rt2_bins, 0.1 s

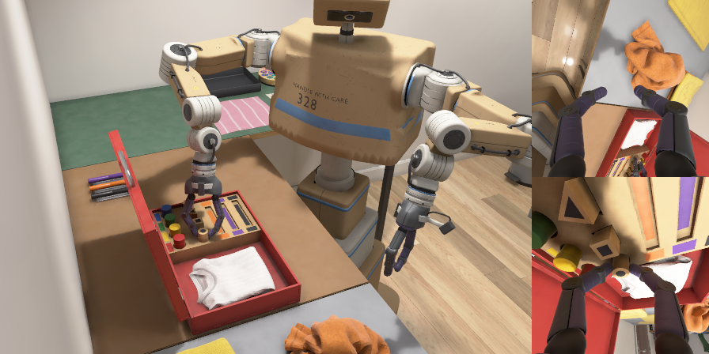R 514 -123 69, 32 18 -93, -50 86 -1, 21, tips 0 -19 146, 0 19 147. L 452 352 146, 43 -4 -90, 89 -10 44, 40, tips 0 28 146, 0 -28 147. Base. Camera 1283 555 905, -70 -45 -55, -54 84 1

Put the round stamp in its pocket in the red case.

0 128 128 128 128 128 128 241 128 128 128 128 128 128 128 128 128 128 128 128 175 128 128 128 128 128 128 128 128 128
